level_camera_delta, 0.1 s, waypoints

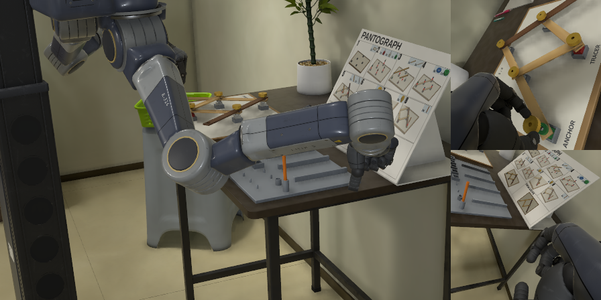R 203 495 1233, -8 95 30, 33 -26 91, 16, tips 18 25 107, 17 68 108, 6 43 74, -10 40 66, -22 39 60. L -185 544 2205, 3 100 0, -93 3 36, 9, tips 14 -31 124, 15 -65 125, 6 -45 63, -10 -43 56, -22 -42 51. Base. Camera 629, -2 33 94, 100 6 0

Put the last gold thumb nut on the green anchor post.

R500501499500500500501t500499500i500500500m500500500r500500498l500501499 L499508500501501500491t501487496i502513496m500501500r500500499l501501500 B500499500
